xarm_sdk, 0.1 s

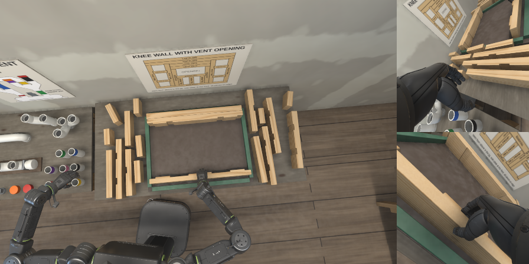R 481 -263 83, -8 -3 -100, 96 27 -8, 24, tips 13 20 104, 17 56 106, 4 56 106, -11 63 102, -23 62 92. L 378 426 251, 1 0 -100, -88 48 -1, 48, tips 13 -9 104, 17 -70 106, 3 -70 105, -11 -70 103, -23 -72 92. Base. Camera 485 -259 1460, 20 3 -98, 12 -99 0
right.set_servo_cartesian([481.3, -262.6, 82.7, -175.3, 0.6, 105.8])
right.set_gripper_position(252)
right.move_thumb(12.7, 19.5, 104.4)
right.move_index(17.4, 56.2, 105.6)
right.move_middle(3.8, 55.9, 105.7)
right.move_ring(-10.6, 62.9, 102.3)
right.move_little(-23.4, 61.9, 91.9)
left.set_servo_cartesian([377.5, 425.7, 251.4, -179.5, 0.0, -118.4])
left.set_gripper_position(510)
left.move_thumb(12.7, -9.0, 104.3)
left.move_index(17.2, -70.2, 105.6)
left.move_middle(3.1, -69.7, 105.5)
left.move_ring(-10.7, -70.4, 102.6)
left.move_little(-22.7, -72.2, 91.6)
base.move(0.0, 0.0, 0.0)

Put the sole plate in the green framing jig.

right.set_servo_cartesian([479.2, -263.9, 85.0, -175.2, 0.7, 105.5])
right.set_gripper_position(94)
right.move_thumb(13.9, 55.6, 88.3)
right.move_index(16.8, 36.2, 98.4)
right.move_middle(3.6, 45.4, 101.1)
right.move_ring(-10.5, 59.0, 101.0)
right.move_little(-22.9, 59.5, 91.6)
left.set_servo_cartesian([377.1, 425.8, 251.6, -179.4, 0.1, -118.4])
left.set_gripper_position(509)
left.move_thumb(12.9, -8.3, 104.1)
left.move_index(17.2, -70.1, 105.6)
left.move_middle(3.1, -70.1, 105.5)
left.move_ring(-10.7, -70.8, 102.6)
base.move(0.0, 0.2, 0.0)
